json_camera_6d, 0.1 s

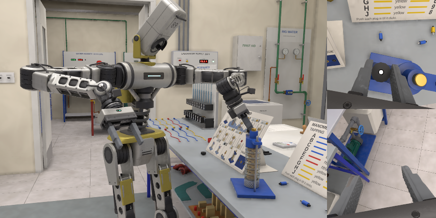R -103 101 884, 46 76 -45, -77 9 -64, 65. L 359 82 1191, 53 85 8, -7 14 -99, 29. Base. Camera 476, 1 -99 -13
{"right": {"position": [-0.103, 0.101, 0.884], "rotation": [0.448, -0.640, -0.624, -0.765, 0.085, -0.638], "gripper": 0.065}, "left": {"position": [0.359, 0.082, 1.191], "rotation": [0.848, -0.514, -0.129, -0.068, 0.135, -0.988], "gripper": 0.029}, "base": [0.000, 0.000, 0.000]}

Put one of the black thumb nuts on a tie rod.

{"right": {"position": [-0.103, 0.101, 0.884], "rotation": [0.449, -0.640, -0.624, -0.766, 0.085, -0.638], "gripper": 0.065}, "left": {"position": [0.360, 0.081, 1.190], "rotation": [0.848, -0.514, -0.129, -0.068, 0.135, -0.988], "gripper": 0.044}, "base": [0.000, 0.000, 0.000]}
